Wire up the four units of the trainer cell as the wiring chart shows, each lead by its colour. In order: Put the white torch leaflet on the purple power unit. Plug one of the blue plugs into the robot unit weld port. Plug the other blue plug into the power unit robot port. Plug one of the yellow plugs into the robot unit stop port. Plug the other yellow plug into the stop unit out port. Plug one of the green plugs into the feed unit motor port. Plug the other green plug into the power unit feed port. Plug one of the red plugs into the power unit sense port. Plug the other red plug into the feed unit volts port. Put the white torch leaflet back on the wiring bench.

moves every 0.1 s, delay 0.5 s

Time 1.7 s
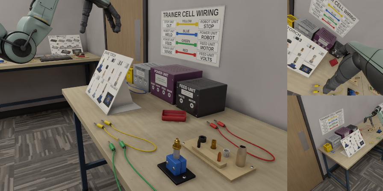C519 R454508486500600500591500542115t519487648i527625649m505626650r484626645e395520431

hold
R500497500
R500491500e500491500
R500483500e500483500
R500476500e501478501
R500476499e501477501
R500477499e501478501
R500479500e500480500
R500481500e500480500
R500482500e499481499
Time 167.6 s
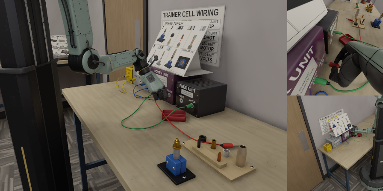C519 R525599528531589535540521411003t523539628i524568630m508554576r487552567e442537464

Rt501514494i503486493
Rt502515493i502485492
Rt502517492i501484491
R503500503500500500500i500484491
R504500503
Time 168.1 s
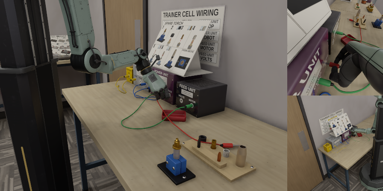C519 R527599529531589535540521411002t523539628i524568630m508554576r487552567e444536466

R507500504
R509500506
R511500507
R512500508
R513500508
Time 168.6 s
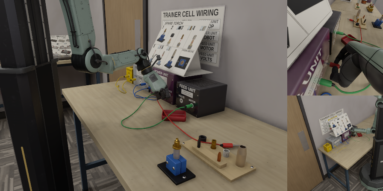C519 R527599529531589535539521411002t521540628i525567630m508554576r487552567e444536466

R513500508
R513500508
R513500508
hold
hold
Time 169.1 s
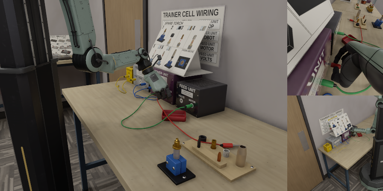C519 R529599530531589534539521410001t518541627i526568630m508554576r487552567e445536468

hold
R506500503500500500500t504508498i500492496
R501500500t499500500i500499500
R500501499t500499500i501500500
Ri500501500
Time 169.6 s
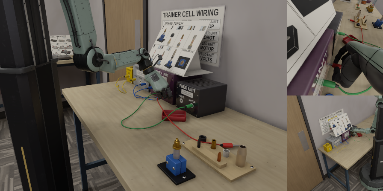C519 R530599530531589534539521410001t516541627i526567630m508554576r487552567e446536469

R500501499t501499499
R498501498i500501499
R491502496t500495500i500505499m500500501r500500501
R485503494t503493502i498510499m500499506r500498506
R485502494t505494502m500498509r500497508
R489500496t505499501i498504500m500498509r500497508
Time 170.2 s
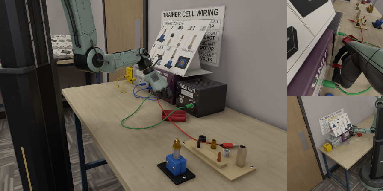C519 R529599530531589534539521410003t515539627i526569631m508554576r487552567e445536468

Rt503502500i499500501m500500507r500499506
R499501500t502503500r500500504
Rm500501503
hold
Ri500498500r500500501
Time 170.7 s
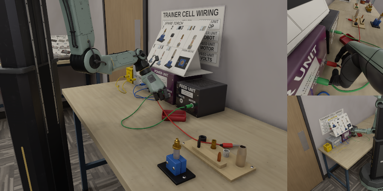C519 R524600528531589534539521410015t520532628i524578630m508552583r487549574e442537464

Rt500504500i500495500
Ri500495500
Rt500504500i501495500
Ri501495500
Rt500502500i501495500
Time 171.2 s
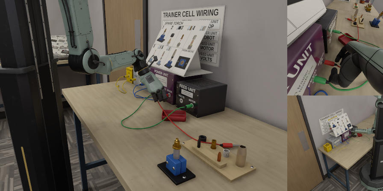C519 R523600527531589534539521410012t522535628i524578631m508553589r487548579e441537463

Rt500502500i500495500
Rt500503500i500495500
Rt500504500i500500499
Rt500504500i500501499
Rt501502498i501496498
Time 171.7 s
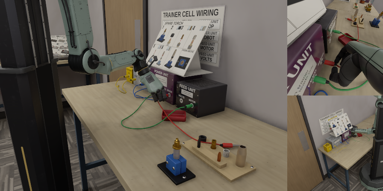C519 R523600528531589534539521410003t522539629i525570631m508553589r487548580e441537463

Rt501507496i502488495m500500497r500500497
Rt502513492i503483491m500499496r500500496
Rt502515492i503484491m500500496
Rt501512495i502488494m500500496r500500497
Rt502512494i502488493m500500496r500500497
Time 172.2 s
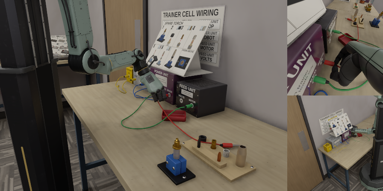C519 R523600527531589534539521410000t522543629i525568631m508553590r487548580e441537463

Rt501514493i501486492m500500496r500500497
R501499502t502516492i502484491m500500496r500501497
Rt502516492m500500496r500501497
Rm500500497r500501497
R503499503i503484490m500501497r500501497
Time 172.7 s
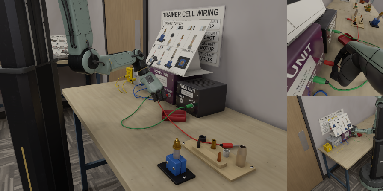C519 R523600527531589534539521410000t523544628i527564630m508553585r487548575e441537463

R505499506
R507498507500500499500
R508498507r500502499
R510498508
R511499509
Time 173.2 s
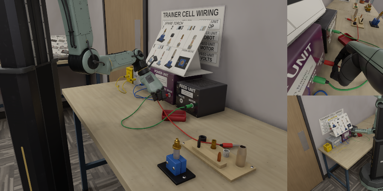C519 R523600527531589534539521410000t522544628i525564630m508553578r487549570e441537463

R510498508
R509498507
R510498508
R511498509
hold
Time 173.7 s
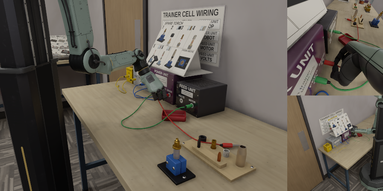C519 R524600528532589533538520410000t522544628i526564630m508554576r487552568e443537465

R511498509
hold
hold
R504498504500499500500
R499499500500500500500
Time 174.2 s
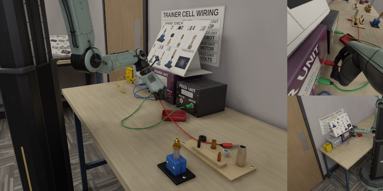C519 R526600529532589533538520410000t521545628i526564630m508554576r487552568e444536467

R498500500
hold
hold
R500499501t502513493i502486492r500499501
R501500501500500499500t501504498i500497496m500499505r500498505
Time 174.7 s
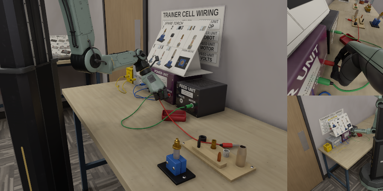C519 R525600529533588533538520410000t522545628i526564630m508554576r487552568e443536466

R501500501t500494500i498510499m500500507r500499506
Rt500490501i498514500m500498510r500497509
Rt500488503i498514501m500500505r500498508
Rt500493501i499507501m499500506
Rt500498499i500501500
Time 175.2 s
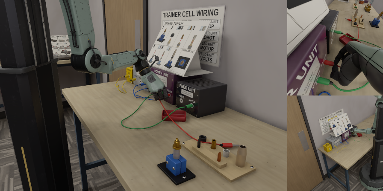C519 R525600529532589533537520409000t522544628i525564631m508554576r487551568e443536466

Rt500501499
R498493496500500501500
R495481488499501502500t500503499i500497499m500500499r500500498
R498475475498501503500t501500500i500499500m501500500r500500499
R506478461496502506500t500502499i500497499m500500499r500500499
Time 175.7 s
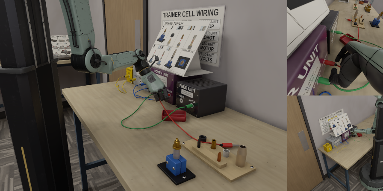C519 R526600529533588533538520409014t522533629i523580631m508552588r487548580e443536466

R513480453494503508500t500499500i500500501m500500501r500500501
R516481451494503508500
R516482451494503508500t500499501
R516482451494503508500i500501500
R517486450493503507500
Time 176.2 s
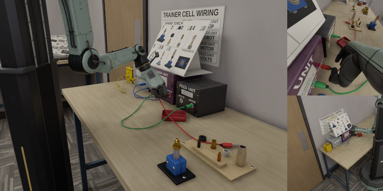C519 R524593523531590532536520409011t522535628i523578630m508552589r487548579e441537462

R520493450493503507500
R524500451494503508500
R528507452494503508500
R528511454494503508500
R528512454494503507500
